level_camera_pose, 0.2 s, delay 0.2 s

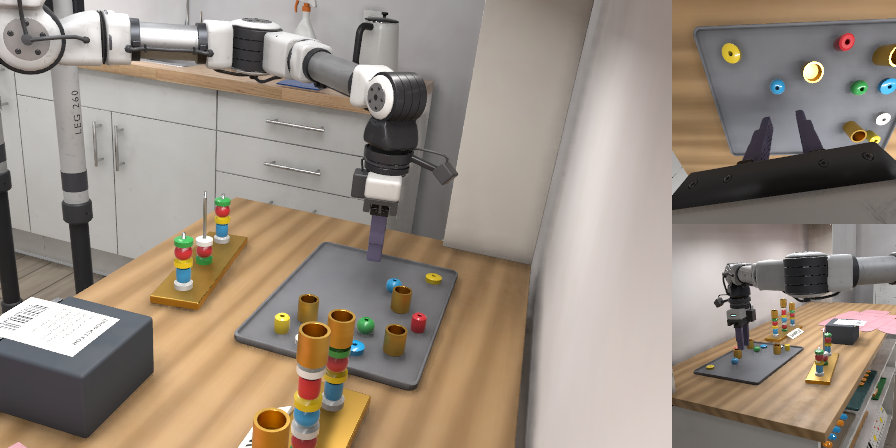R 93 360 821, -1 100 0, -14 0 -99, 33. Base. Camera 436, 3 37 93, 100 -9 0
R523590455499600500486500401033 B500500500

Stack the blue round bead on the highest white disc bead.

R532594455500600500486500401033
